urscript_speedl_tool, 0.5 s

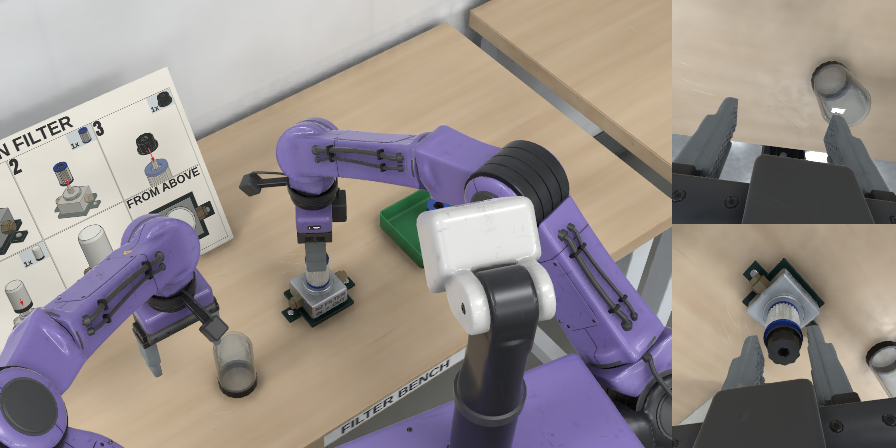R -50 1180 983, 0 100 0, 4 0 -100, 40. L -224 1156 795, 0 100 0, 83 0 56, 78. Base. Camera 1300, -1 75 66, 100 2 0

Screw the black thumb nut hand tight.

speedl(in_tool([0.000, 0.001, 0.001, -0.01, 0.00, -1.94]), a=5) # right
rq_move(146) # right
speedl(in_tool([0.000, 0.000, 0.000, 0.00, 0.00, 0.00]), a=5) # left
rq_move(43) # left
set_base([0.000, 0.000, 0.000])
